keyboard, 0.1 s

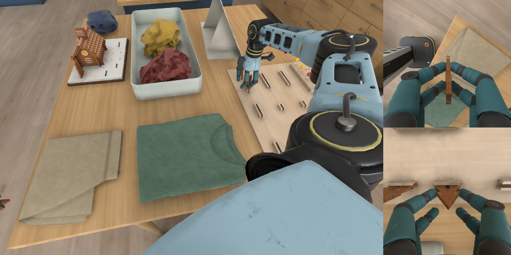R 232 526 611, -1 100 -1, 17 -1 -99, 33, tips 19 -23 132, 19 26 131, -19 23 131, -19 -23 131. L -373 340 63, 0 100 0, -64 0 77, 1, tips 19 10 129, 19 -7 128, -19 -8 128, -19 8 128. Base. Head -40 55. Camera 580, 0 82 57, 100 0 0

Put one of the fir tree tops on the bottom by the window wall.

R> r8 w1 x1 ring 0 1 0 L> x1
